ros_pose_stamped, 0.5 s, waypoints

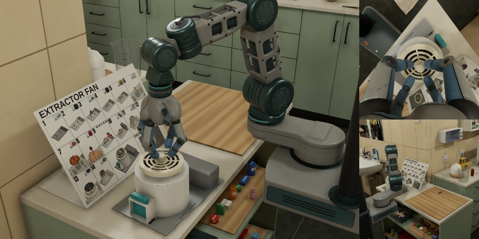R 395 316 178, 1 0 -100, 100 -3 1, 40, tips 0 -30 157, 30 0 157, 0 29 157, -29 0 157. Base. Camera -161 1140 797, 46 -75 -47, -86 -51 -1
pose: {position: {x: 0.3950, y: 0.3156, z: 0.1775}, orientation: {x: 0.716, y: 0.698, z: 0.003, w: 0.001}}
gripper: {position: 0.0396}
thumb: {thumb_x: 0.0000, thumb_y: -0.0297, thumb_z: 0.1570}
index: {index_x: 0.0296, index_y: 0.0000, index_z: 0.1572}
middle: {middle_x: 0.0000, middle_y: 0.0289, middle_z: 0.1572}
ring: {ring_x: -0.0286, ring_y: 0.0000, ring_z: 0.1569}
base: {forward: 0.0000, left: 0.0000, turn_left: 0.000}

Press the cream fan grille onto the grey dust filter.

pose: {position: {x: 0.3933, y: 0.3162, z: 0.1949}, orientation: {x: 0.716, y: 0.698, z: 0.002, w: 0.002}}
gripper: {position: 0.0429}
thumb: {thumb_x: 0.0000, thumb_y: -0.0331, thumb_z: 0.1570}
index: {index_x: 0.0329, index_y: 0.0000, index_z: 0.1572}
middle: {middle_x: 0.0000, middle_y: 0.0325, middle_z: 0.1572}
ring: {ring_x: -0.0327, ring_y: 0.0000, ring_z: 0.1569}
base: {forward: 0.0002, left: 0.0000, turn_left: 0.000}
